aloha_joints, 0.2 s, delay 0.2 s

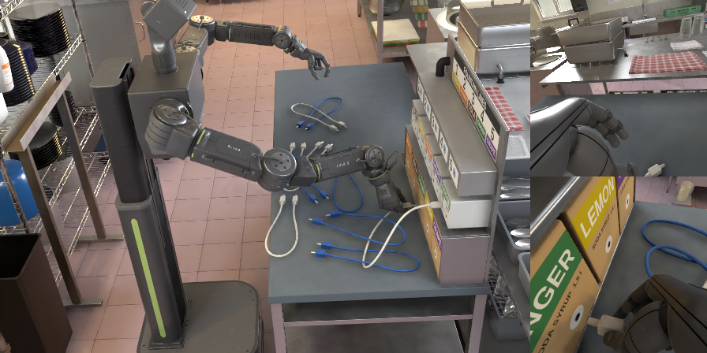R joints 63 10 -66 44 33 -68 148, 717 -136 48, 57 39 -73, -5 -86 -50, 3, tips 13 29 103, 13 52 105, 5 38 53, -9 36 47, -19 35 43. L joints 89 92 -98 97 89 -34 44, 512 487 201, 25 -44 -86, -87 -49 0, 27, tips 13 -19 105, 20 -59 105, 5 -59 105, -8 -34 56, -18 -33 50. Torso joints 733. Base. Camera 427 -1631 1178, -6 83 -55, 100 2 -9
[1.549, 1.609, -1.717, 1.687, 1.547, -0.593, 0.773, 0.34, 0.013, -0.019, 0.105, 0.020, -0.059, 0.105, 0.005, -0.059, 0.105, -0.008, -0.034, 0.056, -0.018, -0.033, 0.050, 1.092, 0.183, -1.148, 0.770, 0.581, -1.185, 2.583, 0.04, 0.013, 0.029, 0.103, 0.013, 0.052, 0.105, 0.005, 0.038, 0.053, -0.009, 0.036, 0.047, -0.019, 0.035, 0.043, 0.733, 0.000, 0.000, 0.000]

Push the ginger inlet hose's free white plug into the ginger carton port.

[1.549, 1.609, -1.717, 1.687, 1.547, -0.593, 0.773, 0.34, 0.013, -0.019, 0.105, 0.020, -0.059, 0.105, 0.005, -0.058, 0.105, -0.009, -0.034, 0.056, -0.017, -0.033, 0.050, 1.094, 0.179, -1.148, 0.762, 0.582, -1.183, 2.581, 0.00, 0.020, 0.065, 0.081, 0.021, 0.015, 0.081, 0.005, 0.038, 0.053, -0.009, 0.035, 0.047, -0.019, 0.035, 0.043, 0.733, 0.000, 0.000, 0.000]
